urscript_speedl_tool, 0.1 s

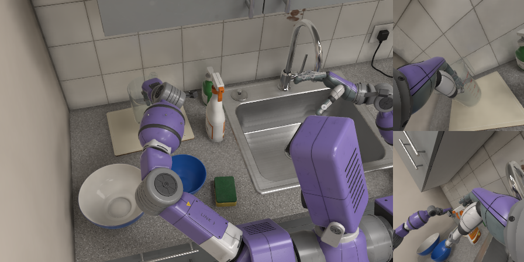R 326 836 857, -89 24 -38, -45 -38 81, 96, tips 15 -12 123, 21 106 124, 4 106 125, -13 107 122. L -138 954 952, -13 96 24, 44 28 -85, 0, tips 17 -38 124, 21 -51 126, 5 -49 123, -12 -49 122. Camera 1131, 0 76 65, 100 0 0

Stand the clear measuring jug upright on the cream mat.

speedl(in_tool([0.000, 0.000, 0.000, 0.00, 0.00, 0.00]), a=5) # right
rq_move(0) # right
set_thumb([0.000, 0.000, 0.000]) # right
set_index([0.000, 0.000, 0.000]) # right
set_middle([0.000, 0.000, 0.000]) # right
set_ring([0.000, 0.000, 0.000]) # right
speedl(in_tool([0.006, 0.022, 0.114, -0.01, 0.04, 0.05]), a=5) # left
rq_move(255) # left
set_thumb([0.000, 0.000, 0.000]) # left
set_index([0.000, 0.000, 0.000]) # left
set_middle([0.000, 0.000, 0.000]) # left
set_ring([0.000, 0.000, 0.000]) # left
